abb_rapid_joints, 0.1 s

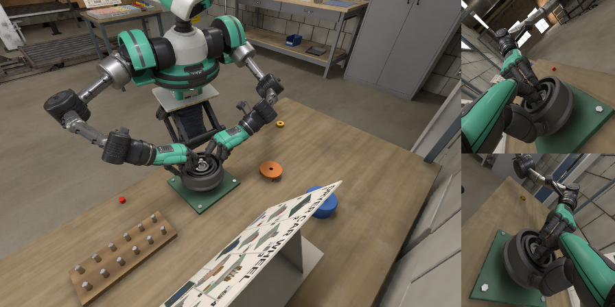R joints 63 66 -51 91 125 -73 -72, 503 -243 954, 8 27 -96, 6 96 27, 25, tips 15 27 124, 24 67 125, 7 67 125, -10 43 56, -22 42 51. L joints 66 12 -53 78 93 -63 -51, 513 -141 947, 2 -40 -92, 10 91 -39, 26, tips 16 -25 124, 24 -66 126, 8 -66 126, -11 -43 56, -22 -42 51. Torso joints 230. Base. Camera 985 -397 1471, -61 41 -68, 55 83 0
T_ROB_R: MoveAbsJ [63.4,66.0,-51.0,91.1,124.6,-73.3,-72.4], vmax, fine, tool0;
T_ROB_R: g_MoveTo 25.2;
T_ROB_R: Set_thumb [15.2,26.6,124.0];
T_ROB_R: Set_index [23.6,67.1,125.5];
T_ROB_R: Set_middle [6.7,66.5,124.9];
T_ROB_R: Set_ring [-9.9,43.0,56.1];
T_ROB_R: Set_little [-21.9,41.8,51.1];
T_ROB_L: MoveAbsJ [65.7,11.7,-53.0,77.8,92.9,-63.1,-51.2], vmax, fine, tool0;
T_ROB_L: g_MoveTo 26.2;
T_ROB_L: Set_thumb [16.2,-25.0,124.4];
T_ROB_L: Set_index [24.1,-66.1,125.9];
T_ROB_L: Set_middle [8.1,-66.2,126.5];
T_ROB_L: Set_ring [-10.5,-42.6,55.8];
T_ROB_L: Set_little [-22.0,-41.6,51.3];
Set_torso [230.5];
Set_base [0.0,0.0,0.0];

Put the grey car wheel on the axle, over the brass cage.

T_ROB_R: MoveAbsJ [63.4,66.4,-50.7,91.5,125.1,-73.5,-72.2], vmax, fine, tool0;
T_ROB_R: g_MoveTo 10.5;
T_ROB_R: Set_thumb [17.2,44.6,119.0];
T_ROB_R: Set_index [23.6,58.2,123.0];
T_ROB_R: Set_middle [5.0,57.6,120.4];
T_ROB_R: Set_ring [-10.2,42.4,55.8];
T_ROB_R: Set_little [-21.5,41.8,51.0];
T_ROB_L: MoveAbsJ [65.4,12.3,-52.5,78.9,93.4,-63.1,-51.2], vmax, fine, tool0;
T_ROB_L: g_MoveTo 12.1;
T_ROB_L: Set_thumb [17.2,-45.9,118.5];
T_ROB_L: Set_index [22.1,-55.1,122.4];
T_ROB_L: Set_middle [6.1,-55.2,121.0];
T_ROB_L: Set_ring [-10.8,-42.8,55.4];
T_ROB_L: Set_little [-22.0,-41.6,50.3];
